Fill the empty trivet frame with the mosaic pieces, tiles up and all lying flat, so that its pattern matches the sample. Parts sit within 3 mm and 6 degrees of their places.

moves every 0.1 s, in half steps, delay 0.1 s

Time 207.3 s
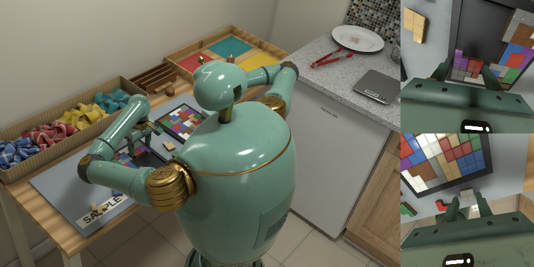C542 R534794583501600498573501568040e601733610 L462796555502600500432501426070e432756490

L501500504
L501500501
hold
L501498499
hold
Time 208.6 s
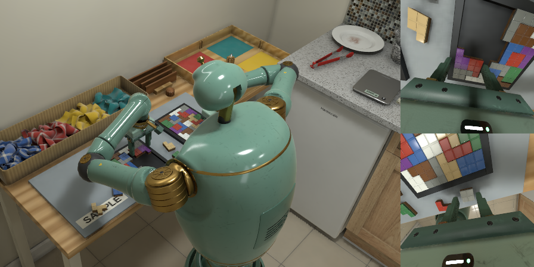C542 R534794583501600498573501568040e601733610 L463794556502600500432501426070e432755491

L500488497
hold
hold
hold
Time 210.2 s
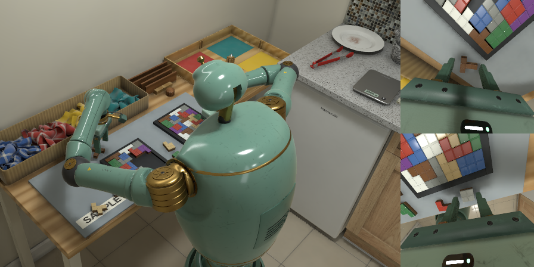C542 R534794583501600498573501568040e601733610 L424791551502600501481501402058e423749479

L480510496500490503497
L496512498501498501497
L501510499500500500500
L501506499
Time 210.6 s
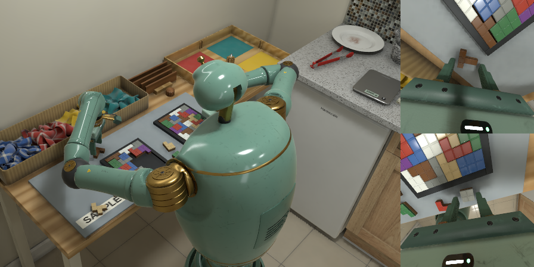C542 R534794583501600498573501568040e601733610 L422793551501600501485501401055e423750479

hold
hold
hold
L500504497
L500510497
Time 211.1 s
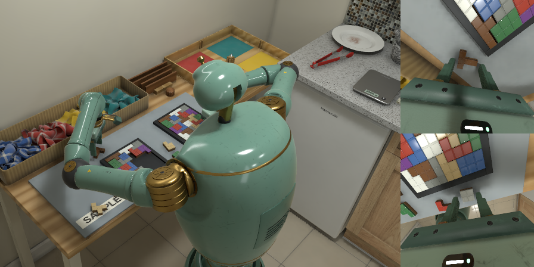C542 R534794583501600498573501568040e601733610 L422793551501600501486501401055e424750479

L500514497
L500512500
L500510500
L501508499
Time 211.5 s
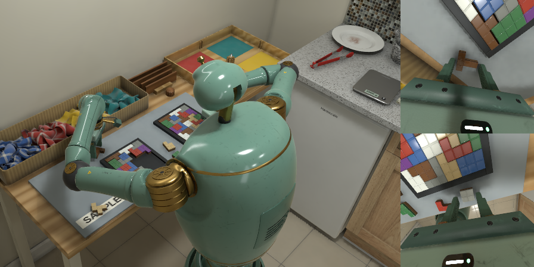C542 R534794583501600498573501568040e601733610 L421796551502600501486501401055e424752478

L501504499
hold
hold
L500498500500500500497
L500498500500500500497
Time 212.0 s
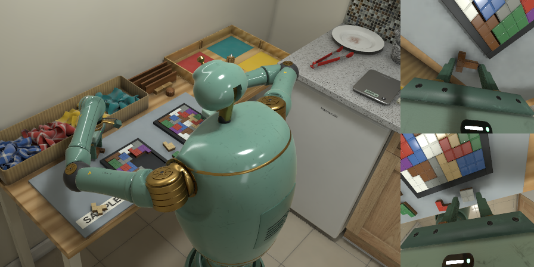C542 R534794583501600498573501568040e601733610 L421797551501600501486501401055e424753478

hold
L501500499500500500497
hold
L501500499500500500497
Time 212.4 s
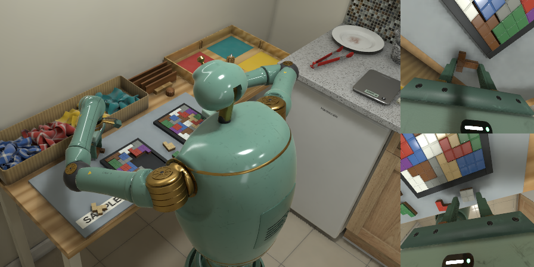C542 R534794583501600498573501568040e601733610 L422797551502600501486501401049e424753478

hold
L500498500501500501497
hold
L501498499500500500497
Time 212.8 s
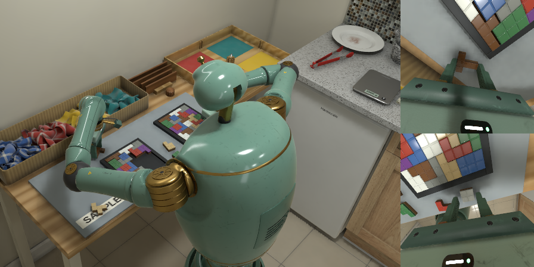C542 R534794583501600498573501568040e601733610 L421797551501600501486501401047e424753478

L501498499500500500497
L500498500500500500497
L500500500500500500497
L501500499500500500497
L501498499500500500497
L499494499500500500497
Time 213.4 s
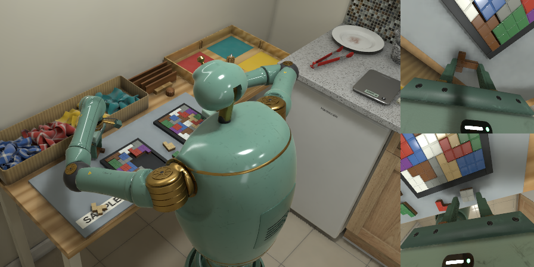C542 R534794583501600498573501568040e601733610 L422797551501600501486501401047e424753478

L500488500500500500497
L500480500500500500497
L500474500
L503472500500502500500
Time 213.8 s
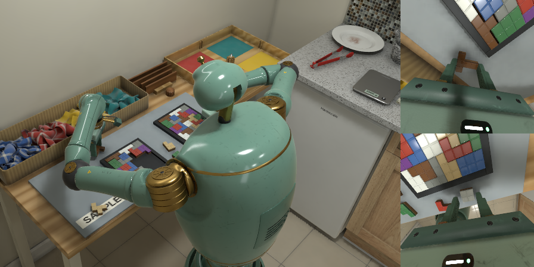C542 R534794583501600498573501568040e601733610 L421794551501600501486501401047e423750478

L506474497500508500497
L511476498500518500497
L516480497500526500497e501500501
L519484497500532500497
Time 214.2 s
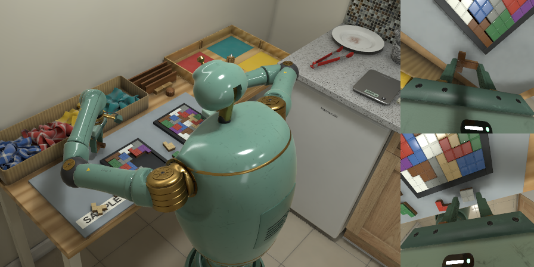C542 R534794583501600498573501568040e601733610 L423789551501600501474501403047e423749479

L523488496500536500500
L523494496499536499497
L523498496499538499497
L523500496500538500497
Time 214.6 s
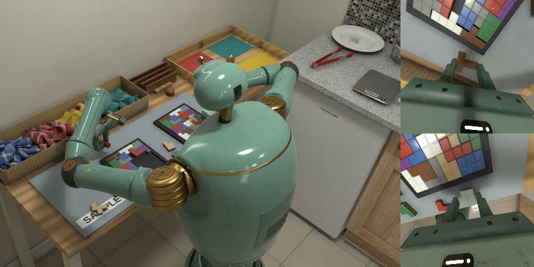C542 R534794583501600498573501568040e601733609 L427787550502600500453501412047e423749479

L523500496500540500497
L521498497500538500500
L523498498500538500500
L524498497500538500500
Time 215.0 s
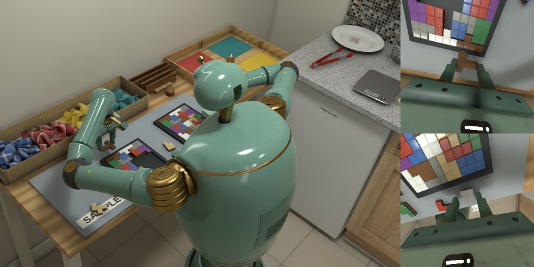C542 R534794583501600498573501568040e601733609 L432787550502600500430501428047e424751479

L523498496500538500500
L523500496500538500500
L521500497499540499500e508518506
L523500498499540499500e508518506
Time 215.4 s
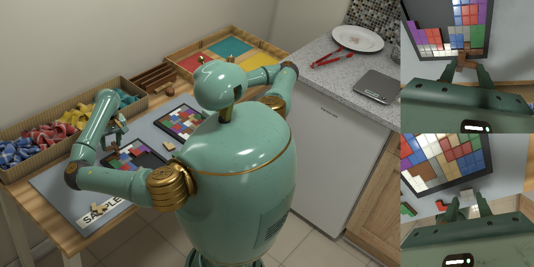C542 R534794583501600498573501568040e601733609 L437787549501600500413501451047e425752479

L523500498500538500500e501502501
L523498496500538500500e497492500
L523498496500538500497e500498500
L523498496501538499500
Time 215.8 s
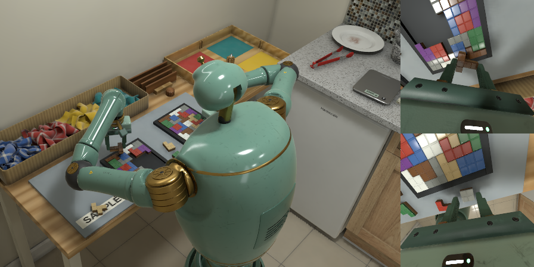C542 R534794583501600498573501568040e601733610 L442787549501600499403501477047e425753480

L524498497500538500500e500498503
L523498496500538500500e498492504
L523498496500538500500
L523498496500538500500
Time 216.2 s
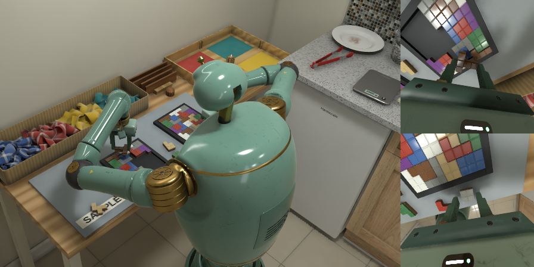C542 R534794583501600498573501568040e601733610 L447787548501600499400501505047e425753481

L524498497500540500500
L523500498499540499500e501496504
L521500497499538499500e500494503
L523500496500538500500
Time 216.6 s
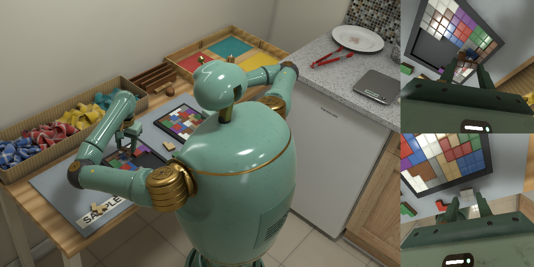C542 R534794583501600498573501568040e601733610 L452787547501600498406501533047e426754482

L523500496500538500500
L521502497500536500500e501500504
L520504498500534500500e500498503
L517506498500528500500e503504503
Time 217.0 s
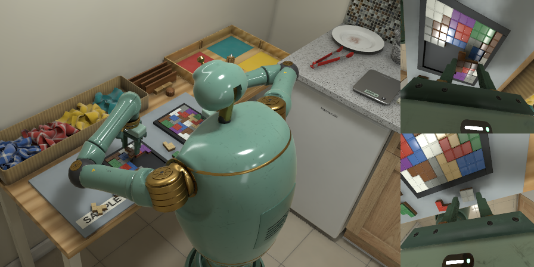C542 R534794583501600498573501568040e601733610 L457788546500600498418501557047e427754483

L513508496501520499500
L509510498501514499500
L504512499500506500500
L503510500
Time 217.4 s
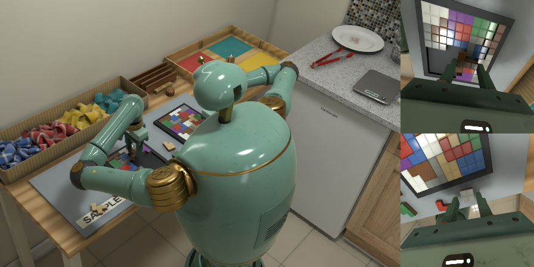C542 R534794583501600498573501568040e601733610 L459790546501600499427501568047e428756483

L500508500
L500504500
hold
hold
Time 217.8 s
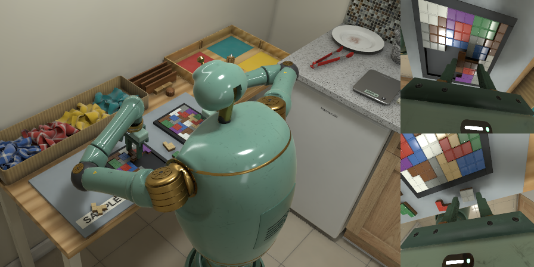C542 R534794583501600498573501568040e601733610 L459791546500600498427501568047e428757483

hold
L500500497
L499502496
L499506496
L499508496
L499510499
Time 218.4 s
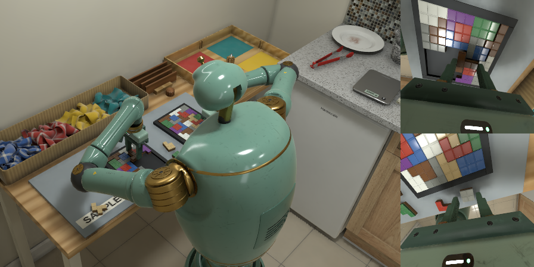C542 R534794583501600498573501568040e601733610 L459793545500600498427502568047e429759482

L500510500
L500510500
L500506500
L497502500
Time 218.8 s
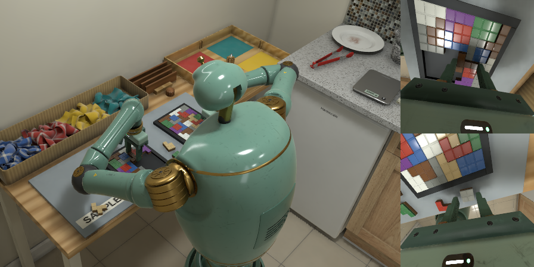C542 R534794583501600498573501568040e601733610 L459795545500600498427502568047e429760482

L496500501500500500497
L497500503500500500497
L499500501500500500497
L500500500500500500497
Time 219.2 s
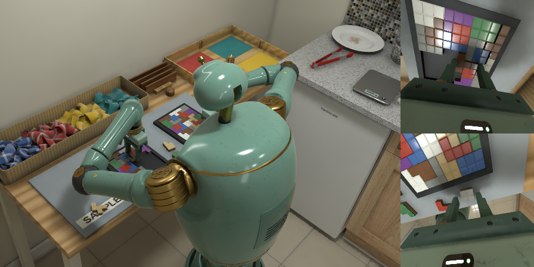C542 R534794583501600498573501568040e601733610 L459795546500600498427502568047e429760482

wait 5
L499500501
L499502501
L499502501500502500497
hold
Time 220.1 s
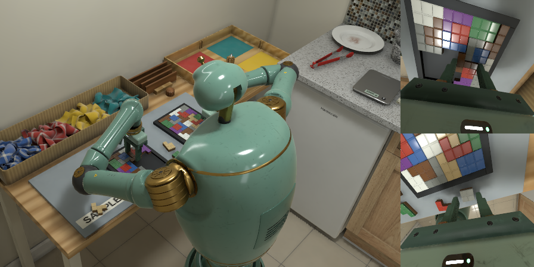C542 R534794583501600498573501568040e601733610 L458795546500600498427501568047e429760482

L500502500500500500500
hold
hold
L500500500
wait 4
L500500500500500500514
L500500500500500500507
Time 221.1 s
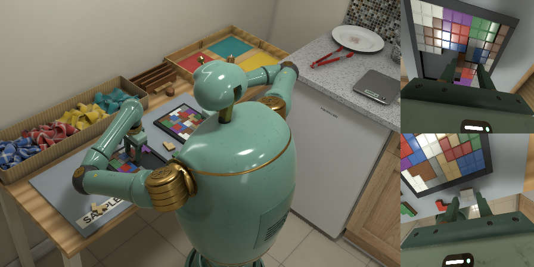C542 R534794583501600498573501568040e601733610 L458795546500600498427501568047e429760482

hold
hold
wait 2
L501498499
L501494499
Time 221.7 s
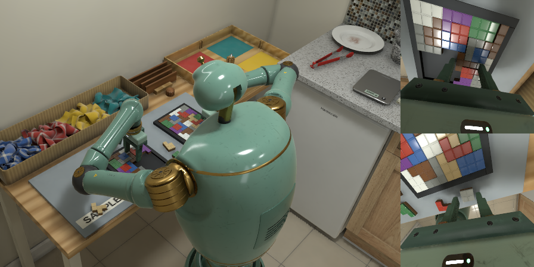C542 R534794583501600498573501568040e601733610 L458795546500600498427501568054e429760482

L501490499
L501486499
L501484499
L500484500
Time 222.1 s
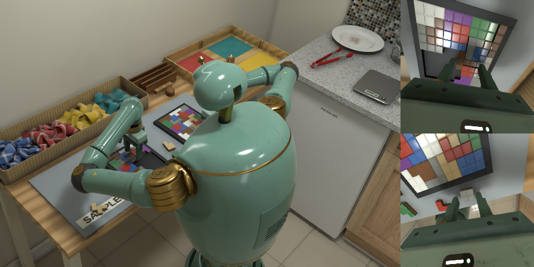C542 R534794583501600498573501568040e601733610 L458793546500600498427501568054e429759482

L500488500
hold
hold
hold
L500492494500494500497
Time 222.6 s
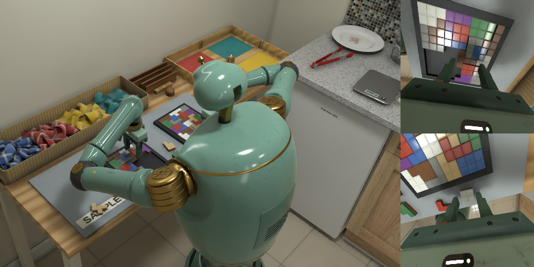C542 R534794583501600498573501568040e601733610 L458791546500600498427501568054e428757483

L498484489500488500497
L494480481500480500497
L493484477500472500500
L492490473500468500497
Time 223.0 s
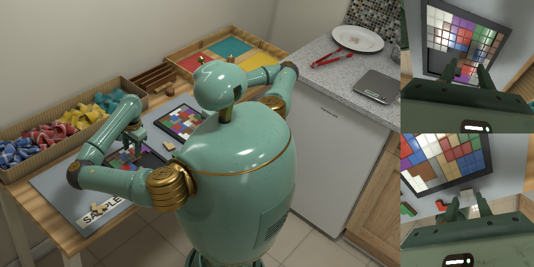C542 R534794583501600498573501568040e601733610 L457788543500600498420501560048e426754481

L490492471500464500500
L489496470500462500497
L492498470500462500500
L490498468500464500500
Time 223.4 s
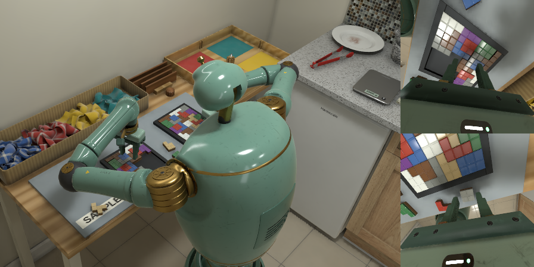C542 R534794583501600498573501568040e601733610 L455787538500600499407501537042e422750475

L490498468500464500500e488494468
L490500468499462499500
L492500470499462499500
L492500470500464500497
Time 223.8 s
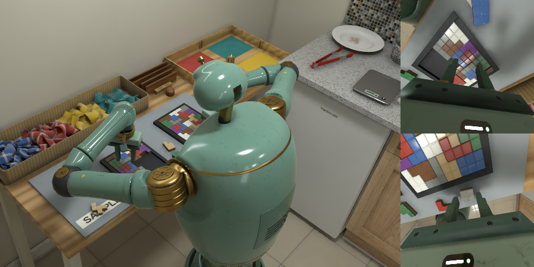C542 R534794583501600498573501568040e601733610 L453787531501600499401502510042e419748469

L492500467500464500497
L492500467500464500500
L492498467500462500500
L490498468497462500500
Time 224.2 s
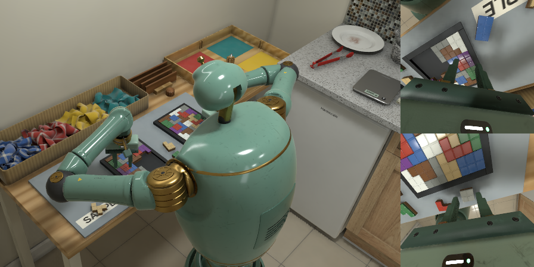C542 R534794583501600498573501568040e601733610 L450787524501600500402501480039e416745460

L489498467497464500500
L490498468500464500500
L490500468500464500500
L490500468500464500500
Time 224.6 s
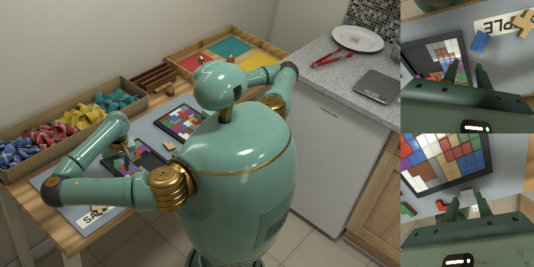C542 R534794583501600498573501568040e601733610 L448787518502600500409501458039e415743455

L490500468500464500500
L490498468500462500500
L492498470500462500500
L492498470500464500500
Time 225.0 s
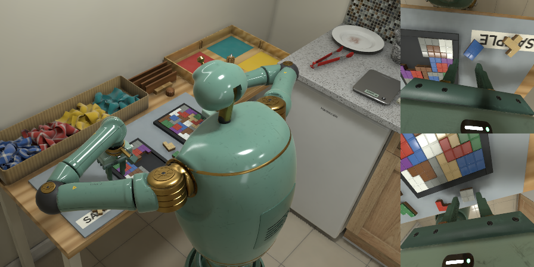C542 R534794583501600498573501568040e601733610 L446787511502600501427502432039e414740445

L492500470499464499500
L489500470499462499500
L490500468500462500500
L490500468499464501500
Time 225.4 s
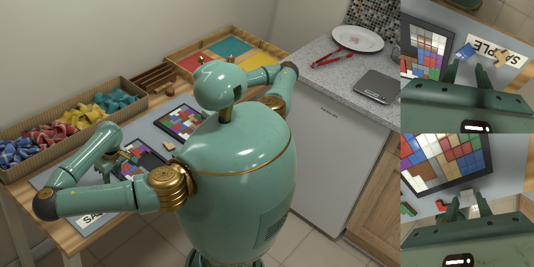C542 R534794583501600498573501568040e601733610 L443787506502600501445502417039e414738439

L490500468499464501500
L492498470500464500500
L492498470500462500500
L492498467500462500500
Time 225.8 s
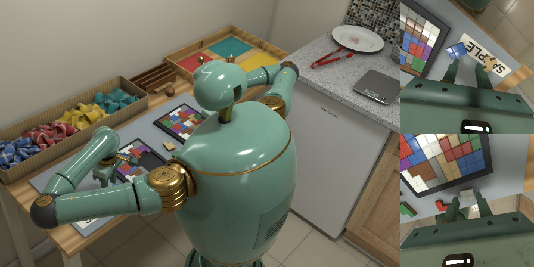C542 R534794583501600498573501568040e601733610 L441787499501600501469502405039e415736431

L492498467500464500500
L489498467500464500500
L488500468499464499500
L490502468499462499500
